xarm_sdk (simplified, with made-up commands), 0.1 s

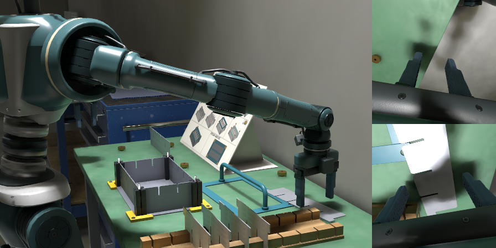R 544 -461 32, 1 0 -100, 99 -14 1, 90. L 297 279 145, 0 0 -100, -99 17 0, 40. Base. Camera -496 -1247 529, 61 76 -23, 78 -63 -3
right.set_servo_cartesian([543.7, -461.3, 31.6, 179.6, -0.2, 81.8])
right.set_gripper_position(696)
left.set_servo_cartesian([297.3, 279.1, 145.5, 179.7, 0.0, -99.6])
left.set_gripper_position(307)
base.move(0.0, 0.0, 0.0)

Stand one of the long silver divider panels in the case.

right.set_servo_cartesian([543.5, -461.2, 18.9, 179.6, -0.2, 81.9])
right.set_gripper_position(634)
left.set_servo_cartesian([297.5, 279.1, 145.7, 179.8, 0.0, -99.6])
base.move(-0.1, 0.2, 0.0)
